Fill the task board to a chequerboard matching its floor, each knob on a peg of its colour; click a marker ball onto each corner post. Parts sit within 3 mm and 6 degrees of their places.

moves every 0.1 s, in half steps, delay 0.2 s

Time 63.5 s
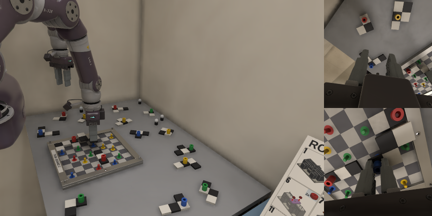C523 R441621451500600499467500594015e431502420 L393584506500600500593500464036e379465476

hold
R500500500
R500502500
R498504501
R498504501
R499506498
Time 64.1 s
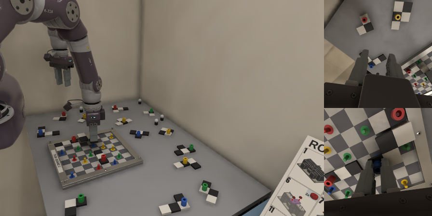C523 R441622451500600499467500594015e431503420 L393584506500600500593500464036e379465476

R499508498
R499508498
R499504498
R499502498
hold
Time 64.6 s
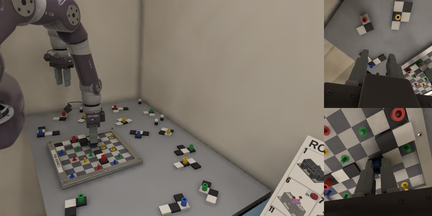C523 R441624452500600499467501594015e431505421 L393584506500600500593500464036e379465476

hold
hold
R499500496
hold
R501504497
R499506498
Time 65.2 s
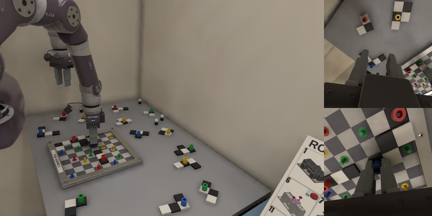C523 R441625451500600499467500594015e431505421 L393584506500600500593500464036e379465476

R499506498
R498506497
R498504497
R498502497
hold
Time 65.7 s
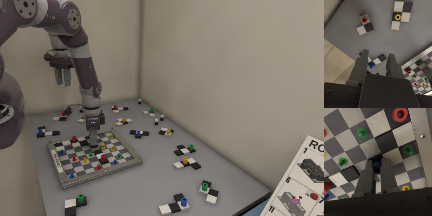C523 R441627451500600499467500594015e431507422 L393584506500600500593500464036e379465476

hold
R498498497500500500519
hold
hold
hold
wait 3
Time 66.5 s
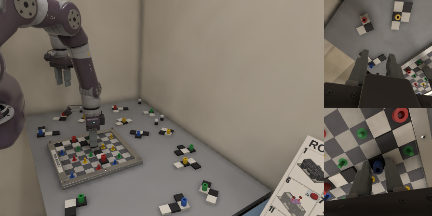C523 R440627451500600500467500594034e431507422 L393584506500600500593500464036e379465476

hold
R501492497
R501484497
R499474496
R499464496
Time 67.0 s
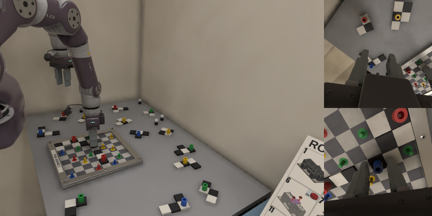C523 R440625451500600499467500594034e431506421 L393584506500600500593500464036e379465476

R503458486500494500500
R507454474500484500500
R506462455500476500500
R508474440500470500500
R508484432497466499500
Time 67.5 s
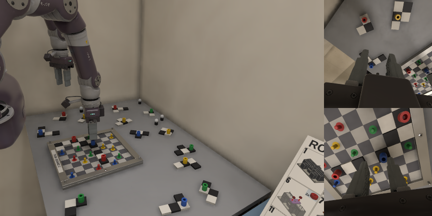C523 R441615446500600500457500590034e431495416 L393584506500600500593500464036e379465476

R510492428497464499500
R509500427500464500500
R508502425500464500500
R510500424500466500500
R513500425499464498500
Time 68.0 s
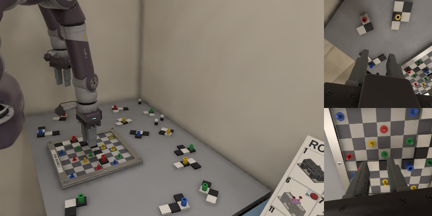C523 R444613426500600500429500571034e435489408 L393584506500600500593500464036e379466476

R512500427499464498500
R510500428498464501500e517496460 Le501500502
R511498430498466501500e514496448
R513496429500466500500e516494451
R510496431500466500500
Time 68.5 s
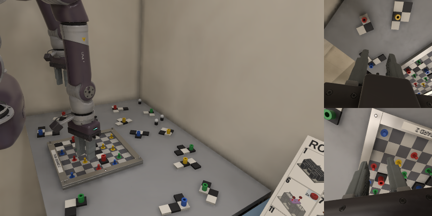C523 R447613407500600500409500542034e441487397 L393584506500600500593500464036e379466476

R509496437500468500500e520496461
R510498443500470500500e524498467 Le503496505
R512504449499472498500e522504468
R509510451499474498500
R504516452499476498500
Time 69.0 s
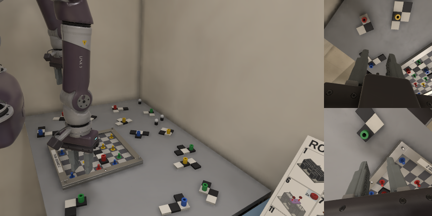C523 R450613390500600501401500513034e448486388 L393584506500600500593500464036e379465476

R504524455499478498500
R505530461497482499500
R504532473497488499500
R503534486
R500532493500498500500
